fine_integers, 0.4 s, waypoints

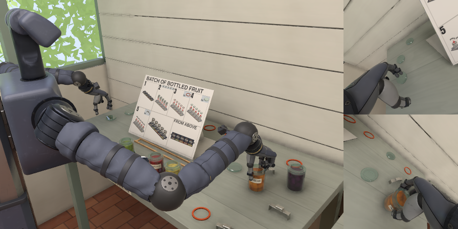R 654 -363 67, 0 0 -100, 97 25 0, 54, tips 15 12 125, 24 81 126, 7 81 125, -10 40 66, -21 39 60. L 370 471 92, 0 0 -100, -91 -42 0, 67, tips 15 -6 124, 24 -87 125, 7 -87 125, -10 -40 66, -21 -39 60. Base. Camera -20 -1044 700, 42 81 -40, 87 -48 -6
65400,-36264,6733,-19179,-24866,33,5448,1539,1158,12454,2375,8132,12552,653,8079,12510,-971,4039,6576,-2101,3876,5960,37001,47100,9225,26454,-16898,19,6664,1518,-576,12439,2406,-8745,12544,652,-8734,12547,-987,-4026,6576,-2144,-3865,6005,0,0,0

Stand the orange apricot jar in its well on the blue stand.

65368,-36276,6759,-19181,-24863,32,3560,1634,3548,12046,2265,6696,12341,636,6758,12206,-967,4034,6054,-2019,3985,5438,36999,47100,9226,26454,-16897,20,6736,1525,-583,12441,2404,-8762,12544,648,-8725,12544,-989,-4030,6576,-2121,-3858,6008,-1,0,-1
